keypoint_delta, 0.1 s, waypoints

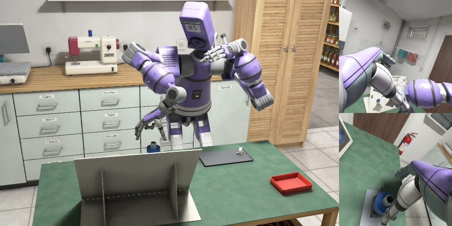R -68 682 1368, 1 100 -4, -99 1 11, 96, tips 15 -12 123, 24 105 124, 6 106 125, -10 40 67. L 159 363 1502, -87 41 -28, -8 44 90, 96, tips 15 12 123, 21 -106 124, 4 -106 125, -13 -107 122. Base. Camera 1650, 1 38 92, 100 -2 0

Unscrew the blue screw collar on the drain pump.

R504509494500501509499500507t500500500i499500500r500500500 L500500500500500501500500501 B500500500
